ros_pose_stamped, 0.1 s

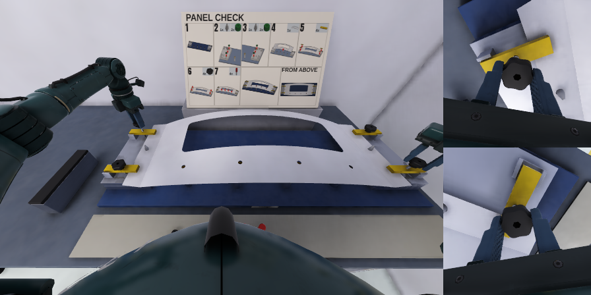R 412 -639 116, 0 -1 -100, -80 -60 1, 35. L 615 348 125, 0 0 -100, -57 -82 0, 35. Base. Head 0 46. Camera 110 0 495, 70 0 -72, 0 -100 0
right_pose: {position: {x: 0.4121, y: -0.6392, z: 0.1159}, orientation: {x: 0.894, y: -0.447, z: 0.002, w: 0.004}}
right_gripper: {position: 0.0353}
left_pose: {position: {x: 0.6152, y: 0.3475, z: 0.1253}, orientation: {x: 0.954, y: -0.299, z: 0.001, w: 0.002}}
left_gripper: {position: 0.0351}
base: {forward: 0.0000, left: 0.0000, turn_left: 0.000}
head: {pan: 0.000, tilt: 0.798}

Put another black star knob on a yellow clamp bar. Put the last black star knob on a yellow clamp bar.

right_pose: {position: {x: 0.4125, y: -0.6395, z: 0.1157}, orientation: {x: 0.893, y: -0.449, z: 0.004, w: 0.003}}
right_gripper: {position: 0.0000}
left_pose: {position: {x: 0.6159, y: 0.3468, z: 0.1168}, orientation: {x: 0.954, y: -0.301, z: 0.002, w: 0.002}}
left_gripper: {position: 0.0000}
